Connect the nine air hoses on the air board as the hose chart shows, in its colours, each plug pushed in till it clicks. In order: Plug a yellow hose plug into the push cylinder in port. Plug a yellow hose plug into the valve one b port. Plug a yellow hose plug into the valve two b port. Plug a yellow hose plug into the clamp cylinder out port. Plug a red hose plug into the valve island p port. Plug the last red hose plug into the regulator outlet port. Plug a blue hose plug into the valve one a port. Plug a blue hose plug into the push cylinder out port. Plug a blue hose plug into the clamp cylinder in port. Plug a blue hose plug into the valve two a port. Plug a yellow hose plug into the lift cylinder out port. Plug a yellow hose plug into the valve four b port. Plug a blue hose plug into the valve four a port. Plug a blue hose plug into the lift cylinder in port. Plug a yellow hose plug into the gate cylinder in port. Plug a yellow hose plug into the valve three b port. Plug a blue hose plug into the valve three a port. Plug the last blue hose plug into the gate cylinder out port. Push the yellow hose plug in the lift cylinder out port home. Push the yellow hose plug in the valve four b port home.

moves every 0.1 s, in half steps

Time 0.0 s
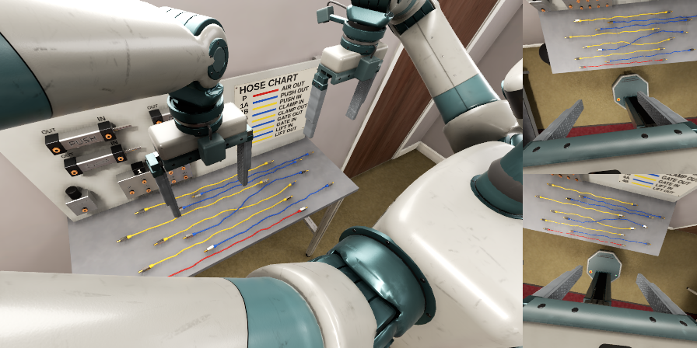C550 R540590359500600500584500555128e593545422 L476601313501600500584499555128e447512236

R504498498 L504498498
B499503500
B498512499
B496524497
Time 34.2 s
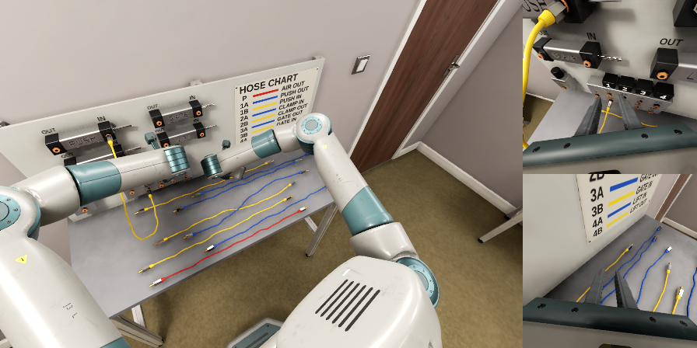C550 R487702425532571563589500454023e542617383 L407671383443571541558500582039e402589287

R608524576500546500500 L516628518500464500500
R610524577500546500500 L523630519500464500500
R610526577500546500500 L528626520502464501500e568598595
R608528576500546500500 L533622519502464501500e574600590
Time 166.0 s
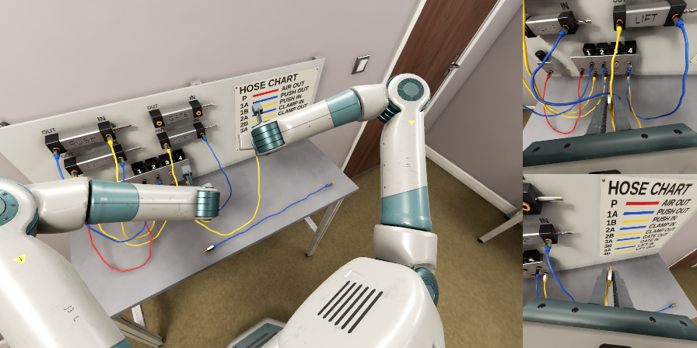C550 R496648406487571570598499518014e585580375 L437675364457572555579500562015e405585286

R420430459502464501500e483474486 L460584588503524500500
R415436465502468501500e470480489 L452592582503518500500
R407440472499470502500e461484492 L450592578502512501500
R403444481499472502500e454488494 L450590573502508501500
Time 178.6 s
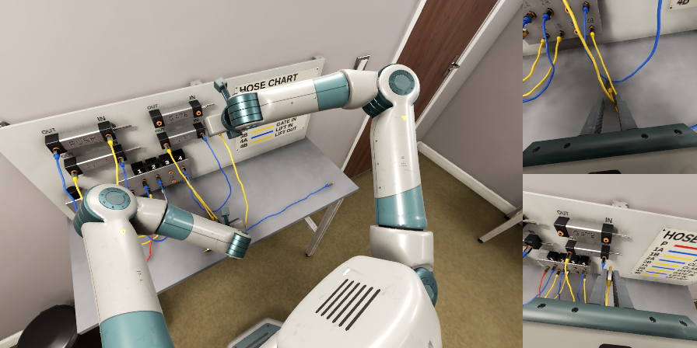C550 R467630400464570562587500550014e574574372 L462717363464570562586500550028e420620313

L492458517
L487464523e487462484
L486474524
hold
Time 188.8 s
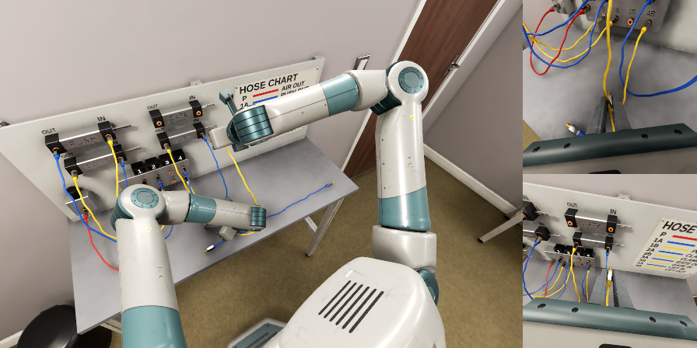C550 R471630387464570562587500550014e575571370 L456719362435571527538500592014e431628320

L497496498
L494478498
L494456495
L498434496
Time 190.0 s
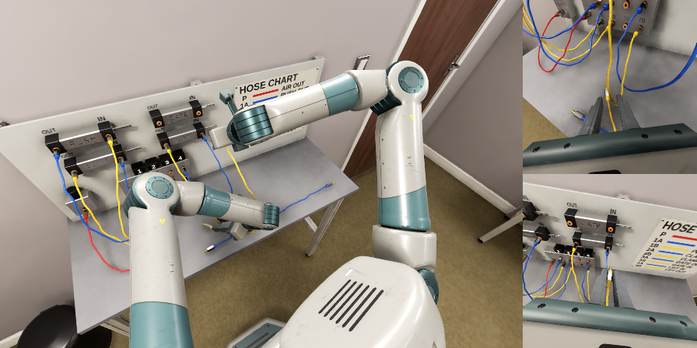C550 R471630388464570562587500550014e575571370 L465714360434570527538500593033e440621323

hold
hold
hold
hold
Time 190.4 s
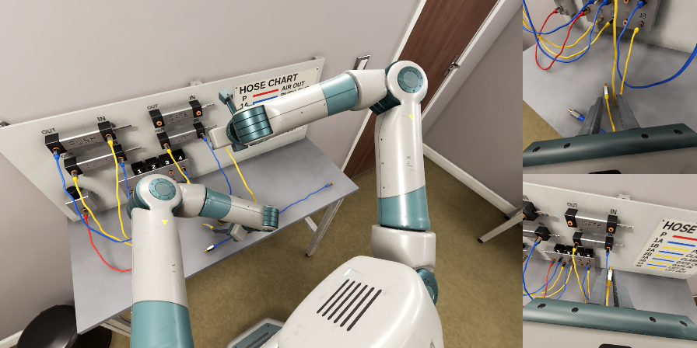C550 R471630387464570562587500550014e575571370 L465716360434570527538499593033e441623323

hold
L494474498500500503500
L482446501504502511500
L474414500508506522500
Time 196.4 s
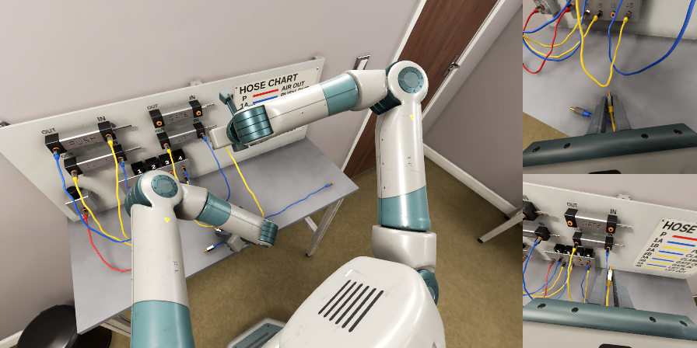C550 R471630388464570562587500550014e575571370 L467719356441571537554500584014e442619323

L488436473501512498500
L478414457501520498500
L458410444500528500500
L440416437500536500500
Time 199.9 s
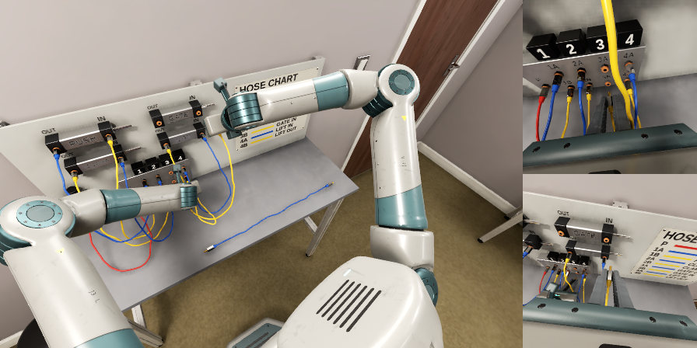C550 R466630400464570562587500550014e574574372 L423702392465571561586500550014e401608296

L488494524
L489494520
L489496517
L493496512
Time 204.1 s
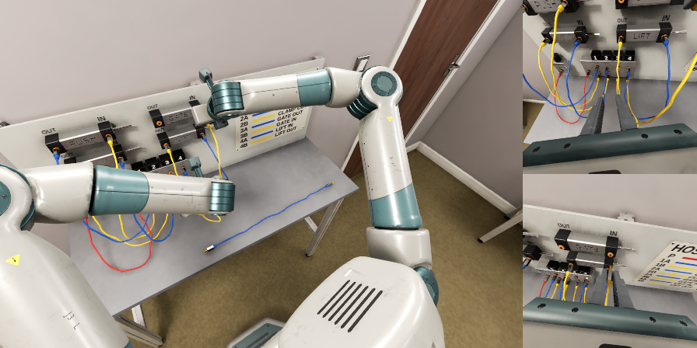C550 R457629408465570561587500550014e565576373 L445660356451571551571499570027e413572284

hold
L502500494
hold
hold
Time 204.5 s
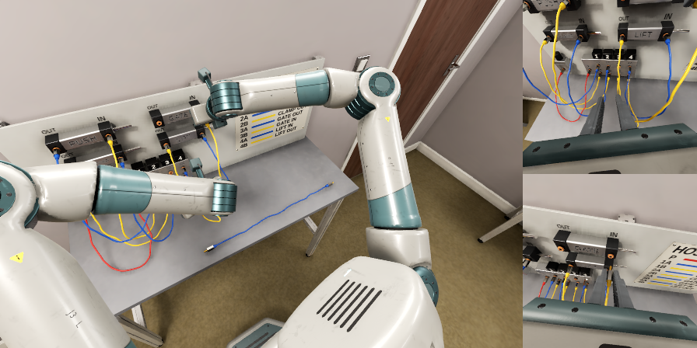C550 R456629408464570562587500550014e565577373 L445660355450571550571500571027e414571285

hold
R490496510
R481494518498498499500
R477494525
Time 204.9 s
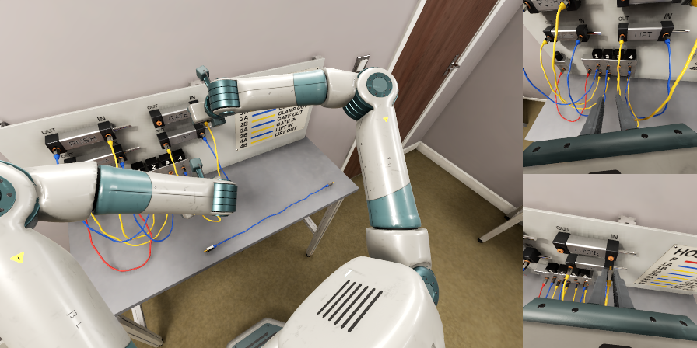C550 R454629410465571561586500550014e563577373 L445660355450571550571500571027e414571285

R480496525
R487496520
R492498514
R493498512
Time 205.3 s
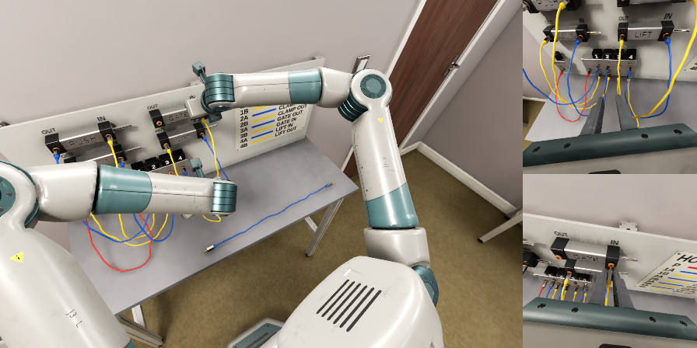C550 R452629414464571561586500551014e561579374 L445660355450571550571500571027e415571285

R494498511
hold
hold
hold
hold
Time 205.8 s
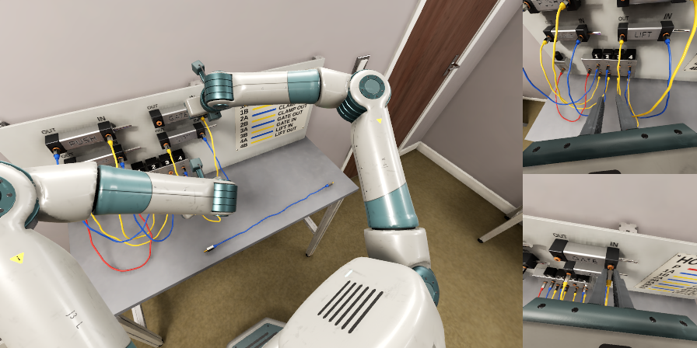C550 R451628415464571561586500551014e560579374 L445660355450571550571500571027e414571285

R493498509
R489498517
R487498523
R487498523
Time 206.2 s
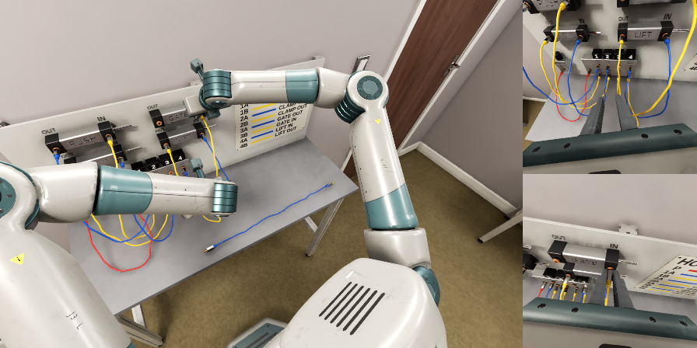C550 R450628416465572560586500551014e559580374 L445660355450571550571500571027e414571285

R487498523
hold
hold
hold
R493498512
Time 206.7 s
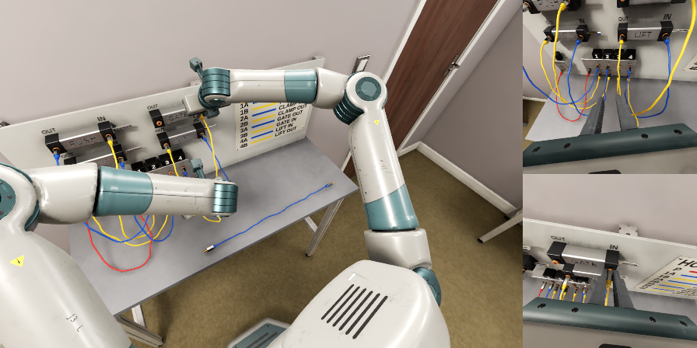C550 R450628417465572560586500551014e558581374 L446660355450571550571500571027e414572285

R495498509503500502514
R494498508503500502513
R496500505
hold
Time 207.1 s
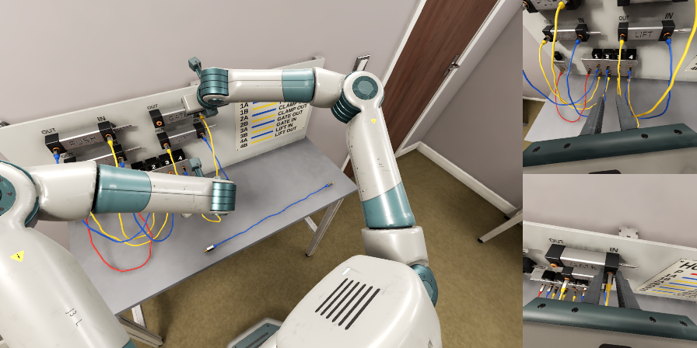C550 R449629419465572560586500550028e558580374 L445661356450571550571500571027e414572285

R505492491 L503496493500500500500
R511480480502500501500 L503504493500496500500
R524468470503502502500 L505516491500490500500
R552474467502506501500e543476491 L510534487500482500500
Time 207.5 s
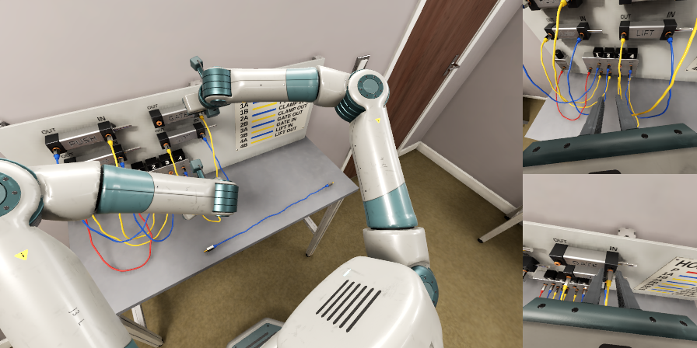C550 R451626416465571561587500550027e559579373 L445662354449571549569499573027e415572286

R584492472502510501500e563480494 L515548484500476500500
R606526482500516500500 L518550487500474500500
R618552497500520500497 L516544490500476500497
R617570504498524499507 L513538490500480500507
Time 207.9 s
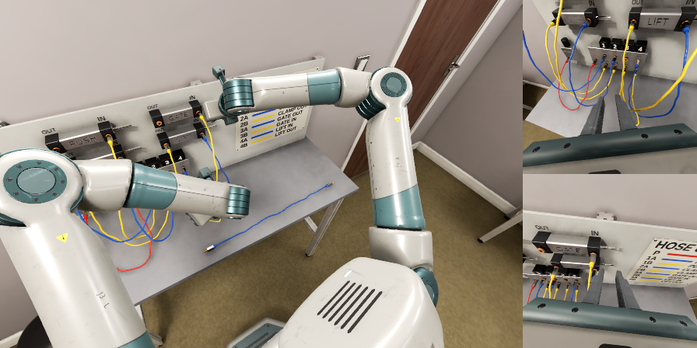C550 R468630414469570565591500542024e571577373 L448670353443571541558500581024e421576294

R616578505498526499500 L509534489500482500500
R616580503498526499500 L507532488500482500500
R618580502498528499500e563528514 L507530488500482500500
R620578504500528500500 L507528488500480500500
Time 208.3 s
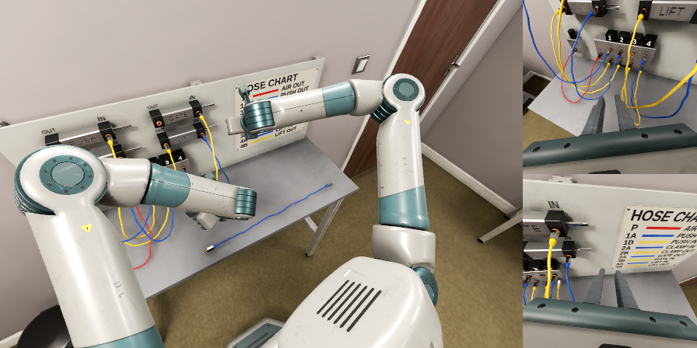C550 R487643415479570568596501529024e583581376 L449675351439571535549500587024e425580300

R619578505500530500500 L507528488500480500500
R616578505498532499500 L506528487500476500500
R614578504498534499500 L507528485500474500500
R617578504498538499500e537536512 L507530485500472500500
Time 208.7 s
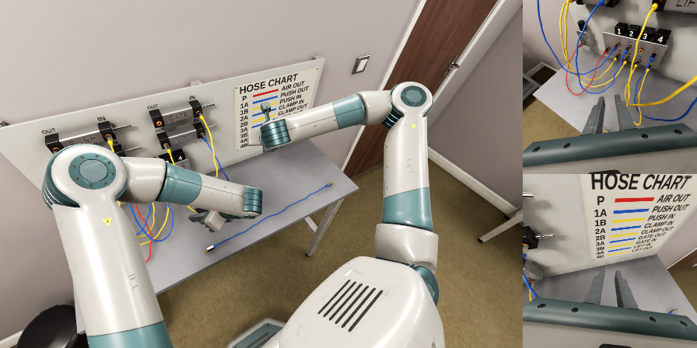C550 R506656417491571570599501511024e592587378 L450680350435571526537500593024e429584305

R620576504501540498500 L508530483500470500500
R620574504501542498500 L510530485500468500500
R618574502500544497500 L511532483500464500500e533534532
R620572504498546499500 L511536483500462500500
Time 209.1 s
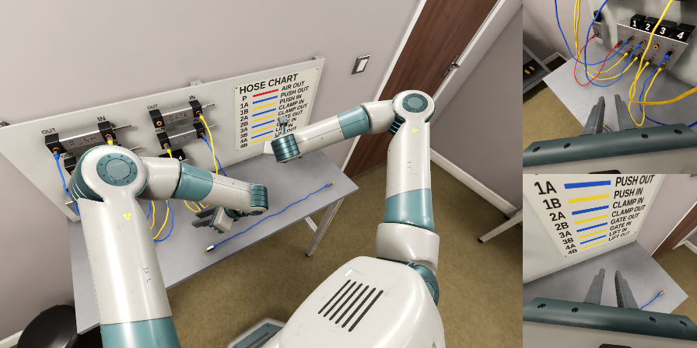C550 R525669418509570571599500487024e599594380 L452686348431571513519500598024e434589310

R621572502500546500500 L512540482500462500500
R624576502500548500500e534546509 L512542482500460500500
R624576499501548498500 L513544480500460500500
R622578498500548497500 L515548478500460500500
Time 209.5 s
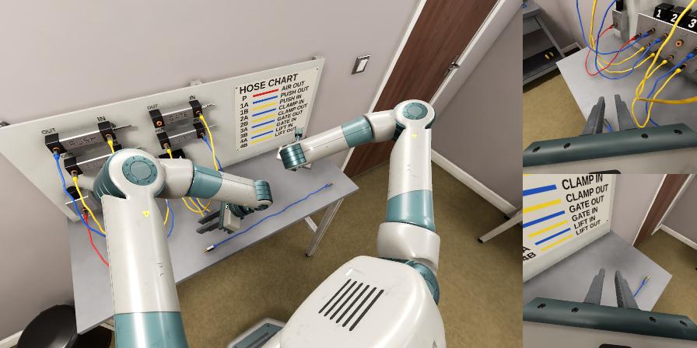C550 R546682420527570566592501462024e605601381 L454693345430571497496500600024e439595315

R621580496498546499500 L516550480500460500500
R621578496500546500500 L517550478500462500500
R622578498500546500500 L519550477500462500500
R619574498501544498500e542548495 L519552477500462500500
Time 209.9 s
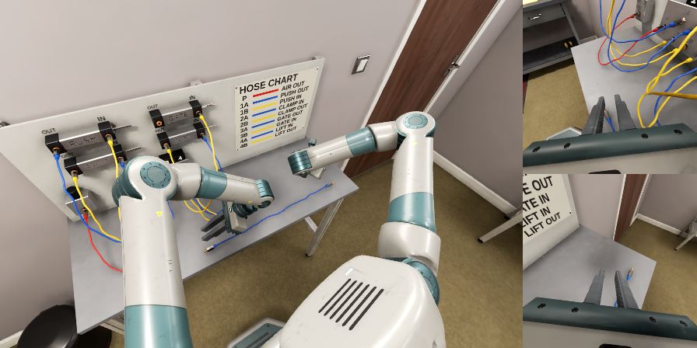C550 R565695420543571556579500439024e613610382 L457701342432571482474500597024e442604320

R617572498501542498500e543552494 L519552477500460500500
R611568499501540498500e554564490 L518548481500462500500
R605562500500536500500e551564487 L517540482501466498500
R584550501500528500500e540550488 L513528487501474498500
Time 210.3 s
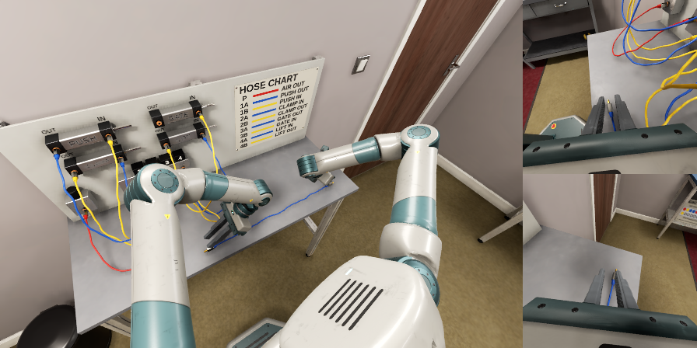C550 R583707421554571545564500423024e621620380 L460709339437571468455501589024e443613322

R558536501500518500500 L509516492501482498500
R531520499 L504508495
hold
L500500497500498500500
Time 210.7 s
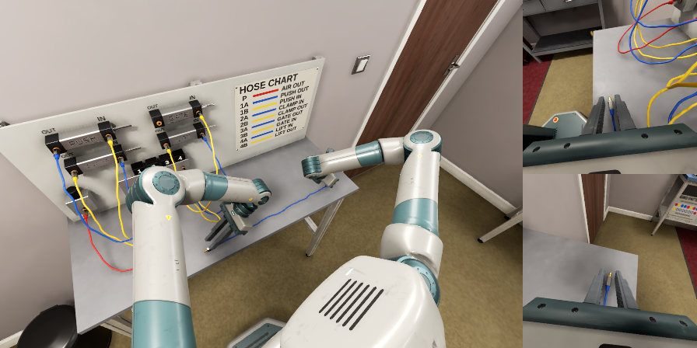C550 R589711421557571542559500420024e625623379 L461711339440571464450500586024e443615323

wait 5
R498496496 L498498496
hold
hold
hold
R498510496500506500500 L497512495502498501500
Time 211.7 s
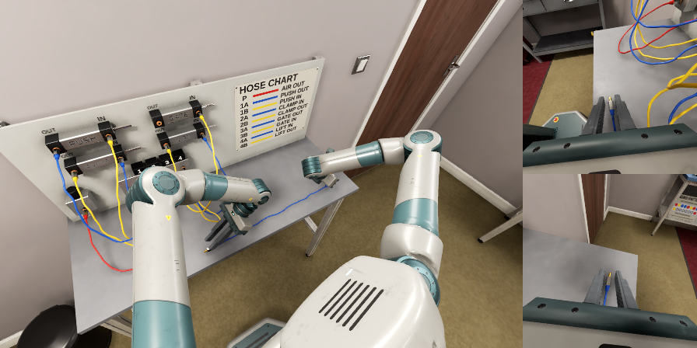C550 R589711421557571542560500420024e625623379 L461711339440571464449501586024e443615323

R497524495500510500500 L497526495502496501500
R498536493500512500500 L495536493
R498538496 L497540495500496500500
R500534497 L498536496
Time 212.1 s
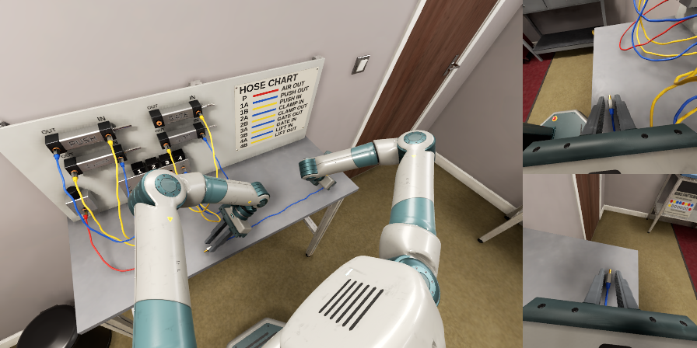C550 R589716421559571539555500417024e622626380 L460716338440571463448500585024e443619324

R501528496 L501530496
R501518496 L501518496
L500508497
R498502499502502501500
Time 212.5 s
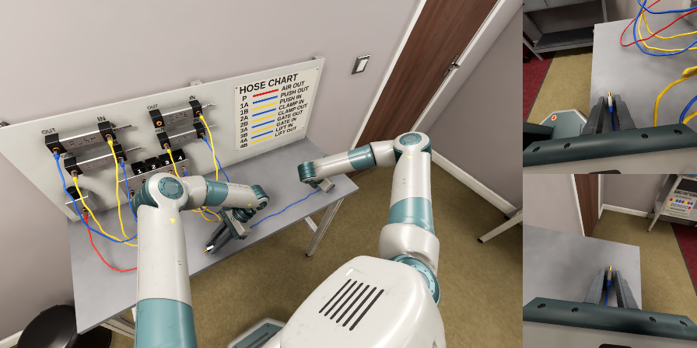C550 R589719420559570539555500416024e621628381 L461719338440571463447500585024e444622324

hold
hold
R498502499500500500475 L500504497500500500476
hold
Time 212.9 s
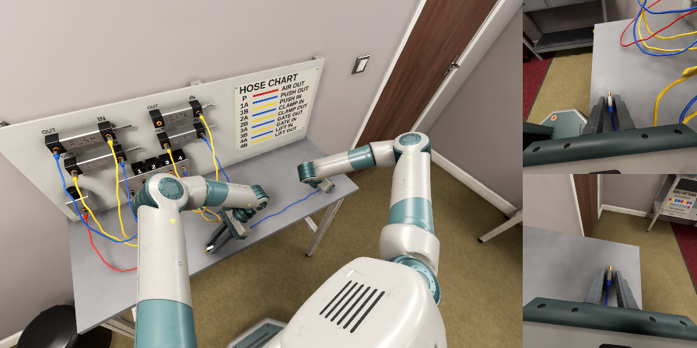C550 R589719420560570538554500416023e621628381 L461719338440571463447500585015e444622324

hold
hold
R498498499 L498502499
R497486498 L500488500
R494466498499498502500 L500468503501504498500
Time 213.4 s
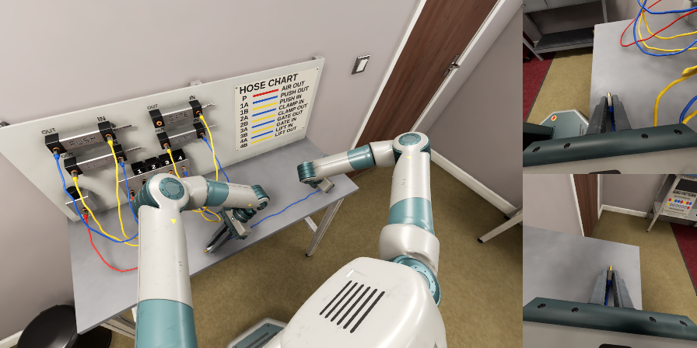C550 R589719421560570539554500416014e621628381 L461719338440570462447500585014e444622324

R491438498500494500500 L499440507503512500500
R488416498500490500500 L497418510506520502500
R484416500501484498500e514460488 L493416512507528503500e507426488
R478426503501482498500 L488426516509532505500e504430485
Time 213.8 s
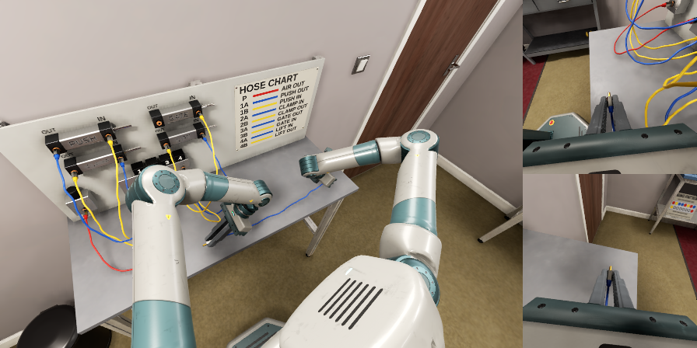C550 R587708421557571541558500419014e624623379 L460709340436571470455497589014e444613322

R476446501501482498500 L486446514508528503500e503444487
R479462501500486500500 L486462512505522504500
R486476499 L489478504502514501500
R492488497500496500500
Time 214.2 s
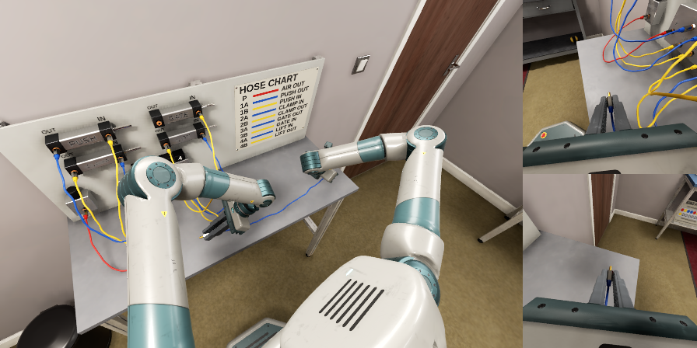C550 R584701421554571546565500424014e625619378 L458701342432571482468494595014e444605320

R497494498
hold
hold
hold
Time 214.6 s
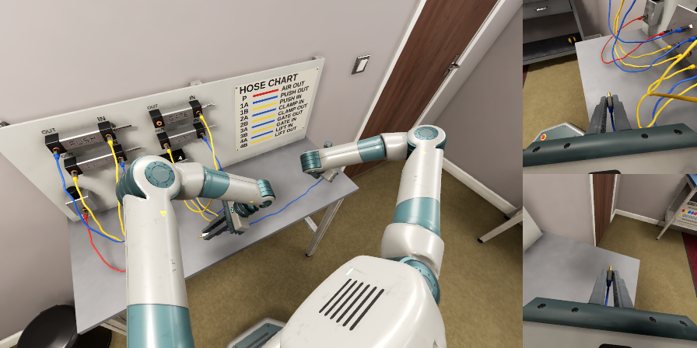C550 R583701421553570547566500424014e625619378 L458701342432571482469494595014e444604320

hold
R488488496500494500500 L494490501503506500500
R474478494500488500500 L488478506504514501500
R445460489500476500500 L473460512509526502500
R417446485500466500500 L460444514510536503500
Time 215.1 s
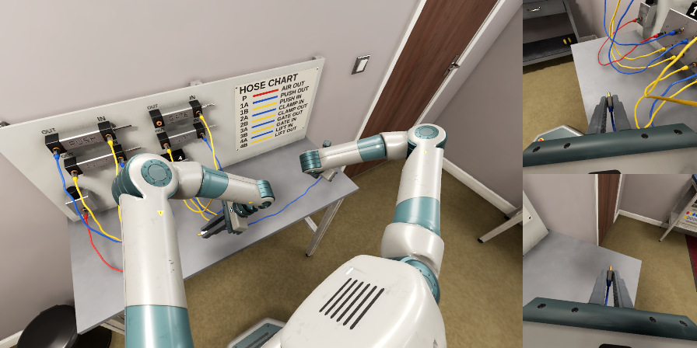C550 R580698421551571550570500428014e624617379 L456698344430571488476492597014e442601319

R395438480500458500500 L448428514512544502500
R382436478500454500500e452458513 L443416511512546502500
R376432475500452500500e446450510 L440402508511548499500
R373432473500452500500 L439392505511548499500
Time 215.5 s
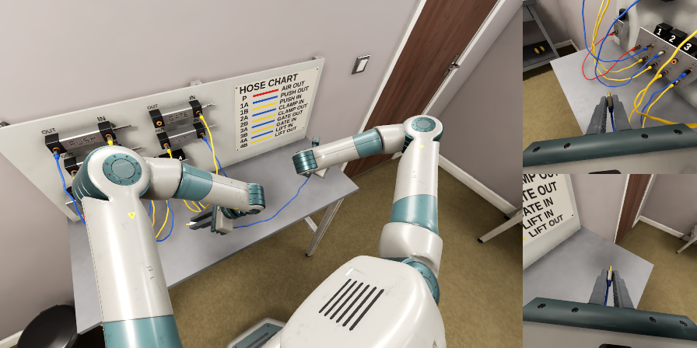C550 R562688418537571561585500448014e617611380 L447686346430570511501485599014e433588309

R374428471500452500500 L440386501511546499500
R376428470500452500500 L443384498513546500500
R377428471500454500500 L445390502514546498500e406432374
R379426472502454501500 L448402507512546497500e401452370
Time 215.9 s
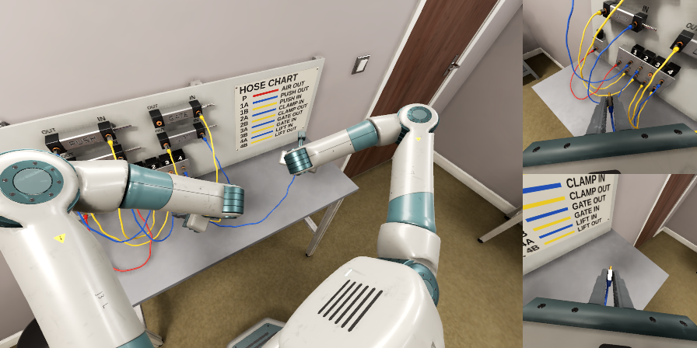C550 R542677413520571568596500473014e608603381 L438668347437569534527478594014e418574290

R377424471502454501500 L451426520512548494500e401478377
R376424470500452500500 L457450532512548494500
R374422469500452500500 L463482550513548493500
R373426467500452500500e453452491 L472510564513546493500
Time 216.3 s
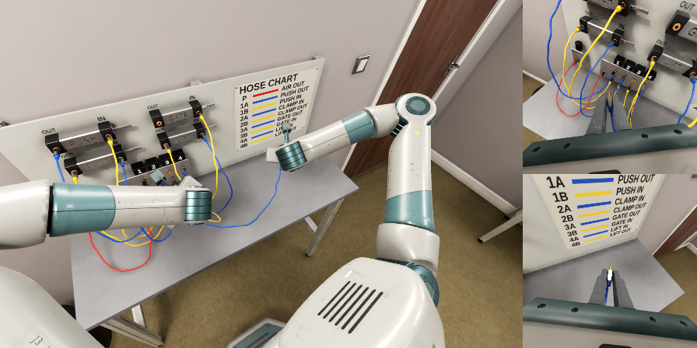C550 R522665408501570571600500499014e600595380 L431658351451568554550471582014e403572272

R375430467502452501500e456456491 L479540575512548492500
R381436464500452500500 L485558580512548492500
R390440461499452502500 L488568582510548490500
R394442459499454502500 L492572583509548492500
